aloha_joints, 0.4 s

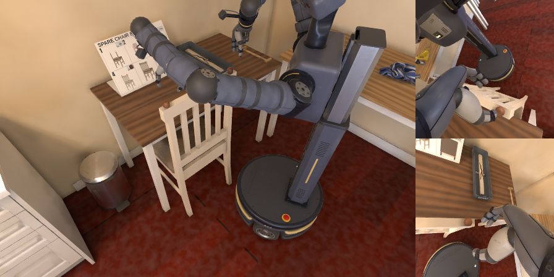R joints 151 17 -113 118 126 -88 139, 354 -58 1078, -10 17 -98, 53 -82 -20, 59, tips 14 10 124, 24 84 126, 6 84 126, -9 39 62, -21 39 58. L joints 119 41 -106 72 131 -115 -123, 512 281 1076, 19 6 -98, 91 35 20, 59, tips 15 -10 124, 24 -84 125, 6 -84 125, -10 -39 63, -21 -40 56. Torso joints 605. Base. Camera 52 943 1641, 28 -61 -74, -92 -40 -2
[2.074, 0.709, -1.847, 1.251, 2.292, -2.002, -2.143, 0.62, 0.015, -0.010, 0.124, 0.024, -0.084, 0.125, 0.006, -0.084, 0.125, -0.010, -0.039, 0.063, -0.021, -0.040, 0.056, 2.633, 0.290, -1.967, 2.052, 2.207, -1.537, 2.421, 0.62, 0.014, 0.010, 0.124, 0.024, 0.084, 0.126, 0.006, 0.084, 0.126, -0.009, 0.039, 0.062, -0.021, 0.039, 0.058, 0.605, 0.000, 0.000, 0.000]

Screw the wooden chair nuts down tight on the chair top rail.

[2.084, 0.723, -1.844, 1.267, 2.300, -2.011, -2.131, 0.62, 0.015, -0.009, 0.124, 0.024, -0.084, 0.125, 0.006, -0.084, 0.125, -0.010, -0.040, 0.065, -0.021, -0.040, 0.059, 2.643, 0.286, -1.953, 2.049, 2.225, -1.548, 2.422, 0.62, 0.015, 0.009, 0.125, 0.024, 0.084, 0.126, 0.006, 0.085, 0.126, -0.010, 0.040, 0.066, -0.021, 0.039, 0.060, 0.605, 0.000, 0.000, 0.000]
